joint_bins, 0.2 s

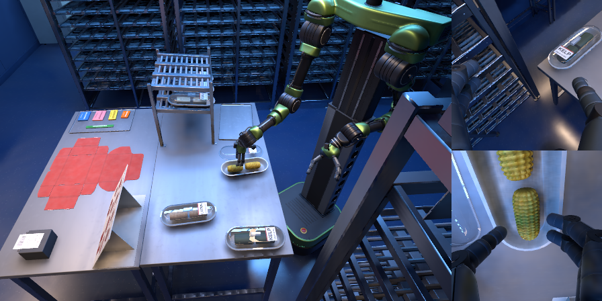R joints -10 12 71 -36 -100 -53, 530 -213 97, 14 -4 -99, 43 90 3, 49, tips 0 -34 145, 12 32 146, -12 32 146. L joints -6 -43 140 11 -45 81, 381 248 324, 73 46 -51, 32 -88 -34, 116, tips 0 68 146, 12 -66 147, -12 -66 147. Torso joints 833. Base. Camera 1218 717 1289, -39 -61 -69, -84 54 0

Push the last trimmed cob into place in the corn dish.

128 128 127 128 128 128 100 128 128 128 128 128 128 128 128 128 128 128 128 128 128 128 235 128 128 128 128 128 128 128 128 128 128 128 128 128
